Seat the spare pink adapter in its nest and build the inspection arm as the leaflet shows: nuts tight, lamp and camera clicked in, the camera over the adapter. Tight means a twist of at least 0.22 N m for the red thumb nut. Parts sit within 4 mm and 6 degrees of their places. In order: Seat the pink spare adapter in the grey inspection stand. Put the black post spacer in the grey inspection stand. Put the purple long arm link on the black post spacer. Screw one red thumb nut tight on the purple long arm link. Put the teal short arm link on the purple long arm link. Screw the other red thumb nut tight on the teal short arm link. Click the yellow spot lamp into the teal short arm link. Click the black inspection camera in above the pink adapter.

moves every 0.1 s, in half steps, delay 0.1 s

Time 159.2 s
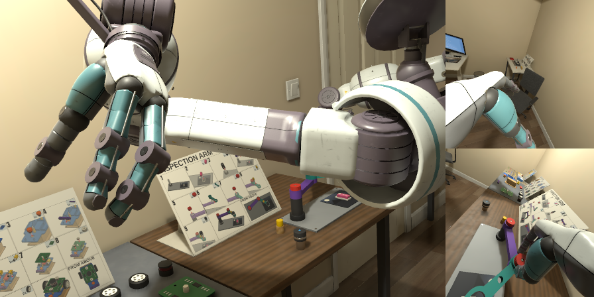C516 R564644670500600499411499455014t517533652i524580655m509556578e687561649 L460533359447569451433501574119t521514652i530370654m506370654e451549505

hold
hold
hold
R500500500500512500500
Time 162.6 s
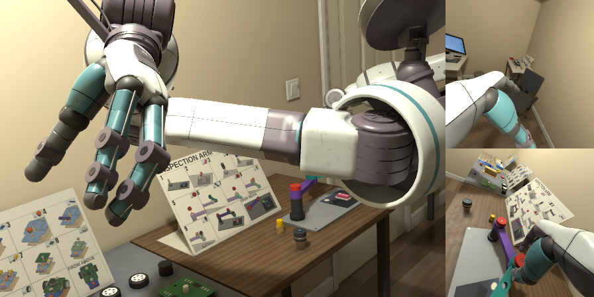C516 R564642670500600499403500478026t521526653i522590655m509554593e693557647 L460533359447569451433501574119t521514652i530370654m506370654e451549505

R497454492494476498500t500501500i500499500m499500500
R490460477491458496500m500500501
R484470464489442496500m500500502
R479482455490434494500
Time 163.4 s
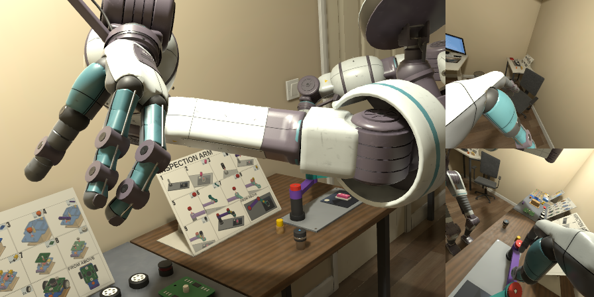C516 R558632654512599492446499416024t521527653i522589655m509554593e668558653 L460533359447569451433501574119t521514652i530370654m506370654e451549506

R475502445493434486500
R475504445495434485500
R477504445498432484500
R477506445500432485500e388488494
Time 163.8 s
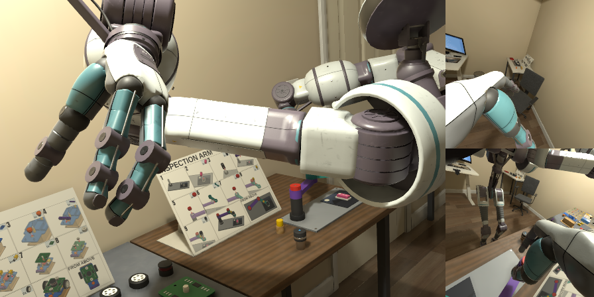C516 R554632643524597497492499400024t521527653i522589655m509554593e646558655 L460533359447569451433501574119t521514652i530370654m506370654e451549506

R477508445502434486500
R477510443504434484500
R477512444506432485500
R477514444507432488500e396474473
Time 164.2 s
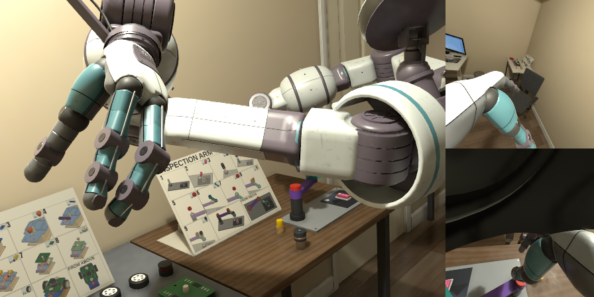C516 R550634632530594513540500408024t521527653i522589655m509554593e625556652 L460533359447569451433501574119t521514652i530370654m506370654e451549505

R477516443507434488500e396452464
R479516444509434489500e393432455
R479520444511434489500e404448455
R480520447512434492500e417472460
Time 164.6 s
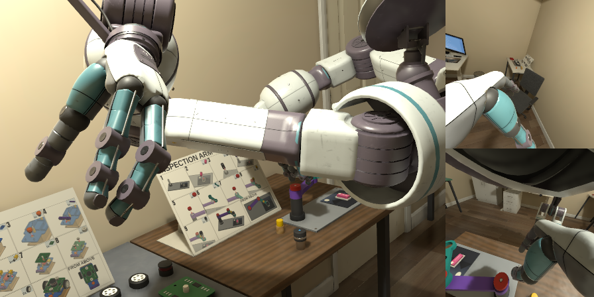C516 R545638622526591533578500438024t521527653i522589655m509554593e604545644 L460533359447569451433501574119t521514652i530370654m506370654e451550505

R483524450511434494500e428492465
R486530455513436494500e434494465
R484532459512436496500e439496465
R483534461513434499500e443494464
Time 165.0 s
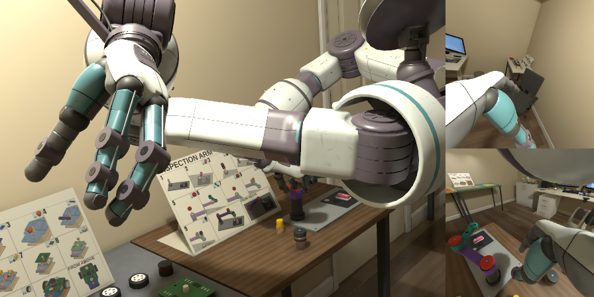C516 R541644613509586550598500482024t521527653i522589655m509554593e590543636 L460533359447569451433501574119t521514652i530370654m506370654e451549505

R484538464513434501500e449498466
R487542473514434502500e454498469
R490546481514436503500e466514482
R491546490511440504500e481520493 Le497504497
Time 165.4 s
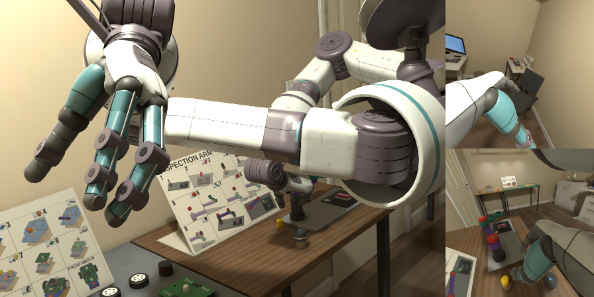C516 R537653607482581556595500530024t521527653i522589655m509554593e581544630 L460533359447569451433501574119t521514652i530370654m506370654e451550505

R494542498509448504500e487512495 Le499500497
R496532505507460505500
R499524504505472504500
hold
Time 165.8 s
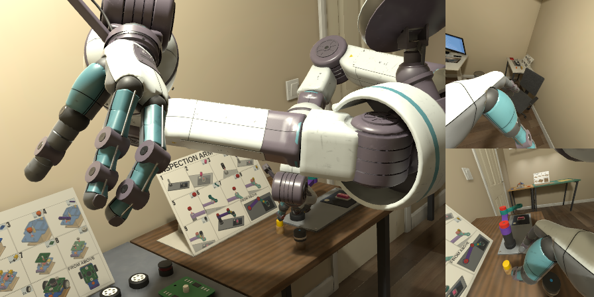C516 R535660607463577552581500558024t521527653i522589655m509554593e579546629 L460533359447569451433501574119t521514652i530370654m506370654e451550505

hold
R499500502
R499502502500500500500
hold
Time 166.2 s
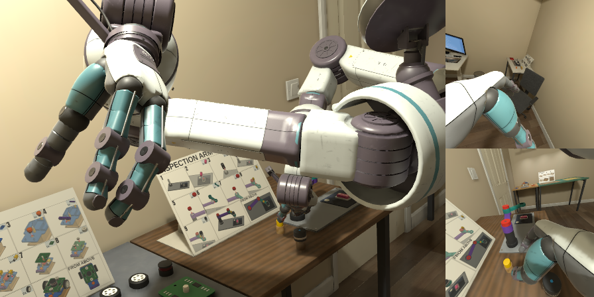C516 R535660607462577551581500559024t521527653i522589655m509554593e579546629 L460533359447569451433501574119t521514652i530370654m506370654e451550505

hold
hold
R494508510t500504500i500497500
R487516521i500498500
R482524527t501512498i501490499m500500498e511528515
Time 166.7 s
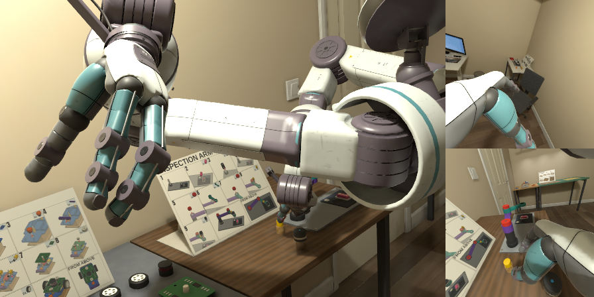C516 R534661609462577551581500559022t521529654i522588655m509554593e579547629 L460533359447569451433501574119t521514652i530370654m506370654e451550505

R481526531t500501500i500498500m499500500e522544526
R480528533t500504499i500496499m499500500e518542520
R484526530t500496501i500502501m500500501
R488516519
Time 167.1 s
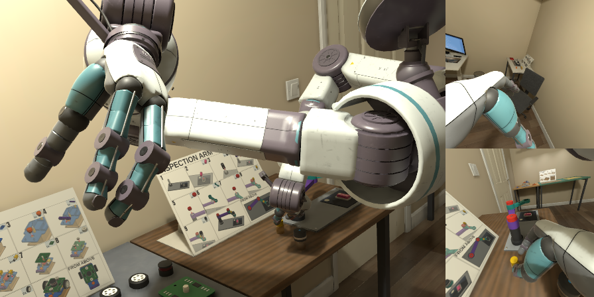C516 R530667615462577551581500559014t521534653i523583654m508554592e582554633 L460532359447569451433501574119t521514652i530370654m506370654e451549506

R492510510500498500500
hold
hold
R502500501
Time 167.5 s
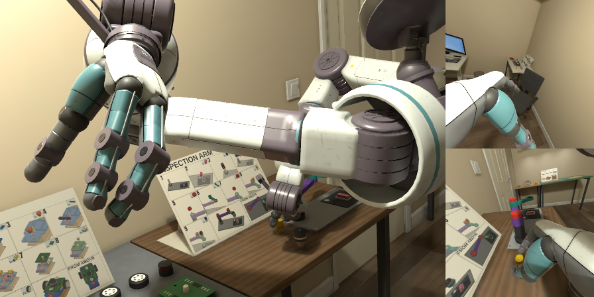C516 R528669617462577551580500560017t522532654i523585655m509554592e582555633 L460533359447569451433501574119t521514652i530370654m506370654e451549505

hold
hold
hold
Rt500505500i500495500
Rt500507500i501493500
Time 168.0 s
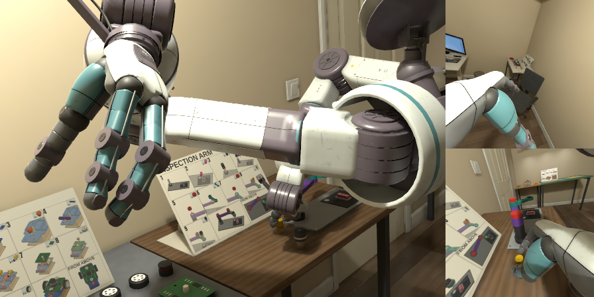C516 R529669617462577551580500560016t522532654i523584655m509554592e582555633 L460533359447569451433501574119t521514652i530370654m506370654e451549506

Ri501493500
Rt500505500i501493500
Rt500505500i501493500
Rt500502499i500496499
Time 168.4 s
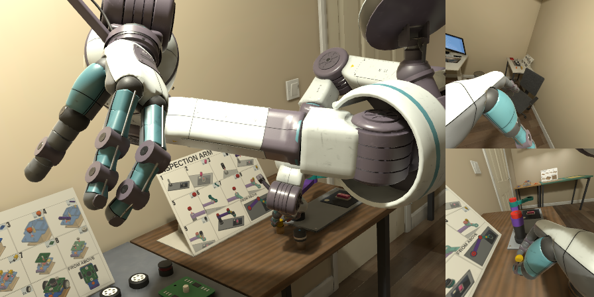C516 R529669617462577551580500560007t522538654i524577656m509554592e582555633 L460533359447569451433501574119t521514652i530370654m506370654e451549506

Rt500508497i501492497m500500498
Rt501513496i502488496m500499496
R500496500t501515495i502486495
R500486500t501515496m500500496
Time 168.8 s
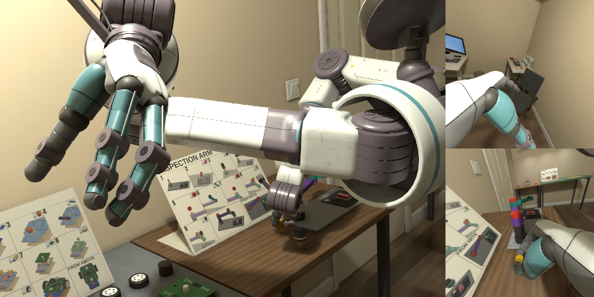C516 R529669617462577551580500560004t521539653i524575655m509553589e582555633 L460533359447569451433501574119t521514652i530370654m506370654e451549506

R500472500m500500496
R500462500m500500496
R509452493500494500500t502514496m500500496
R525444480500484500500
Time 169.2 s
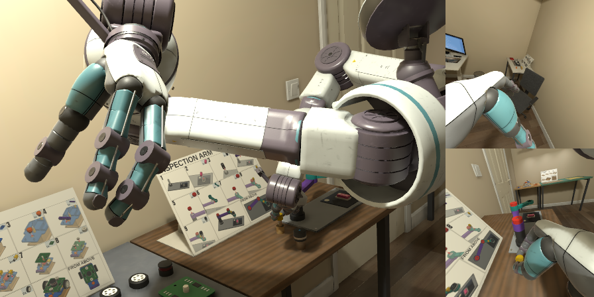C516 R529661617461577550579500561004t521539653i524575655m509554584e584549634 L460533359447569451433501574119t521514652i530370654m506370654e451549505

R545432484500472500500m500500496
R569420500500464500500e581404519
R582420531500460500500e622394530
R587432563500458500500m500501498e661400535
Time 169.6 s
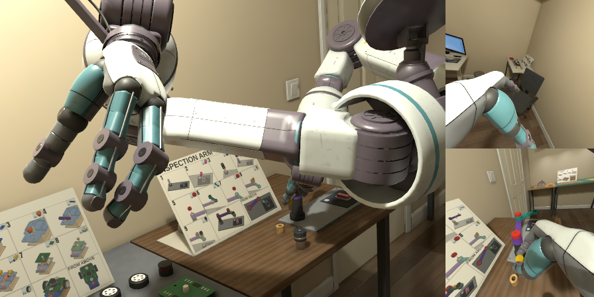C516 R542645617450577540562500578004t521539653i524575655m509554581e601531638 L460533359447569451433501574119t521514652i530370654m506370654e451549505

R576450574500462500500e667420529
R556470564500472500500e641448520
R539482552500478500500e614468511
R532486549500480500500m500501499e611482508
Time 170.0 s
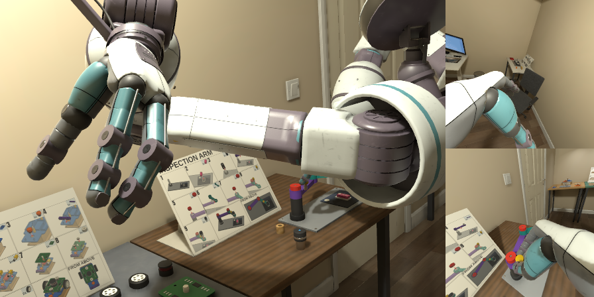C516 R554637630442577527542501591005t521539653i524575655m509555579e632518642 L461532359447569451433501574119t521514652i530370654m506370654e451549505

R534486548500480500500e640514517
R537488552500482500500e667548524
R538490556500482500500e672562517
R537492558500480500500e673566503
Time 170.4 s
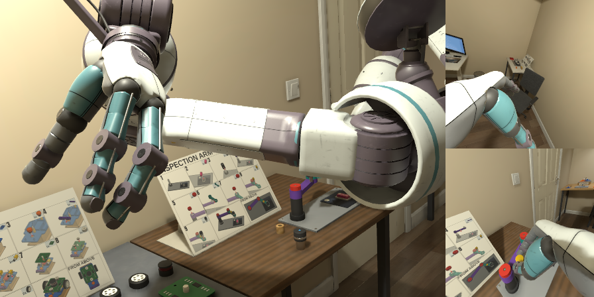C516 R561635640439578518529500596005t521539653i524575655m509556578e664525646 L460533359447569451433501574119t521514652i530370654m506370654e451549505

R535490557501478503500e671566487
R536494560499478502500e666572474
R538494565499476502500e662574462
R541496570499474502500e646574453
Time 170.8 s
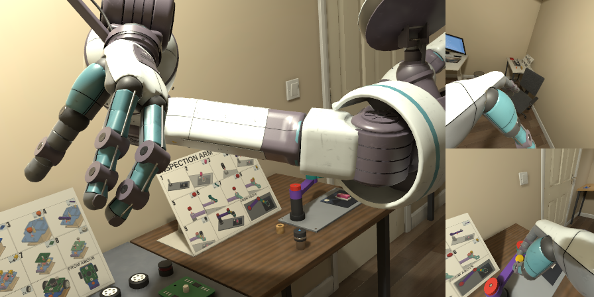C516 R568633652437578507512501599005t521539653i524575655m509556578e698538641 L460533359447569451433501574119t521514652i530370654m506370654e451549505

R544504578499472502500e636582447
R548510588499470502500e622590443
R544520578501472503500e590582452
R530522555501478503500e551556471
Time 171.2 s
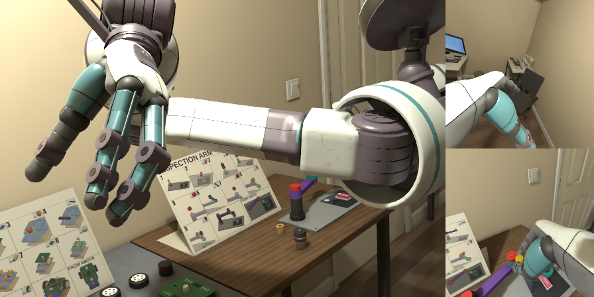C516 R577635668437577494491500600005t521539653i524575655m509556578e721554631 L461532359447569451433501574119t521514652i530370654m506370654e451549505

R515524528500488500500e520534489
R504508512
hold
hold
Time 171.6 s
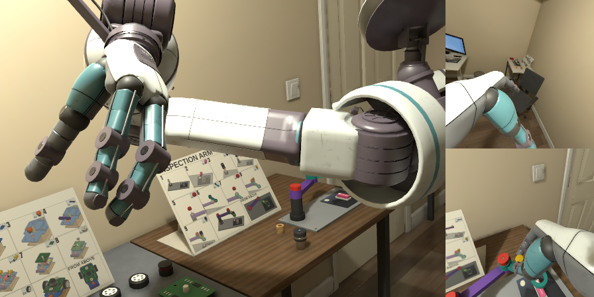C516 R579638672437577491486500599005t521539653i524575655m509556578e724558629 L460533359447569451433501574119t521514652i530370654m506370654e451549505

hold
hold
hold
hold
hold
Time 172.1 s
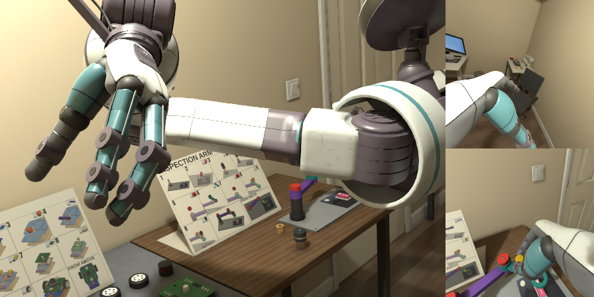C516 R579638672437577491486500599005t521539653i524575655m509556578e724559629 L460533359447569451433501574119t521514652i530370654m506370654e451549505

R501502498
R501504498497500501500e500508500
R501508498e500512500
R501510498496498499500e502512501
R501512498e502512501
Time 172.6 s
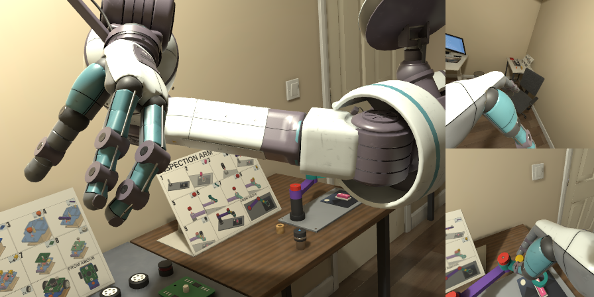C516 R579639671437577490486502599005t521539653i524575655m509556578e725560629 L460533359447569451433501574119t521514652i530370654m506370654e451549505

R500508500500500500500e502510501
R500510500e499510502
R500510500e499510502
R500510500e500512500 Le497502497
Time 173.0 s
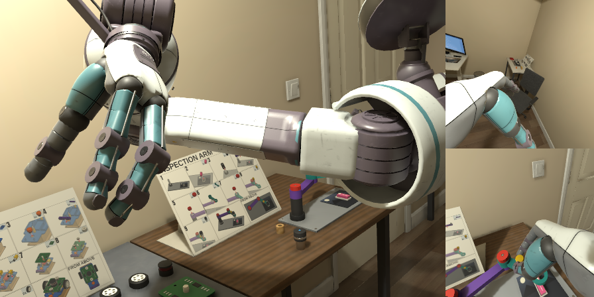C516 R579642671437577489485502599005t521539653i524575655m509556578e725562629 L460533359447569451433501574119t521514652i530370654m506370654e451550505

R500510500e502512501 Le497502497
R500512500e501510498
R502512501e501512498
R502510501e503508499
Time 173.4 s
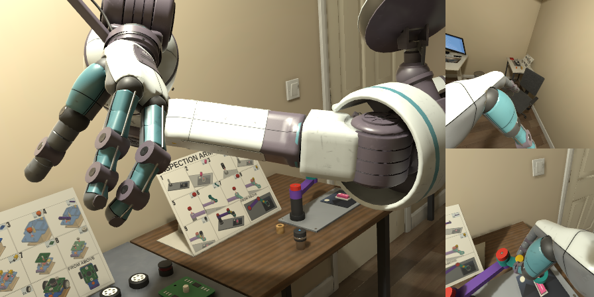C516 R579644671437577489485502599005t521539653i524575655m509556578e725565629 L460533359447569451433501574119t521514652i530370654m506370654e451550505

R502510501e498512499
R500506500e500508500
R500504500e503506499
Re503504499
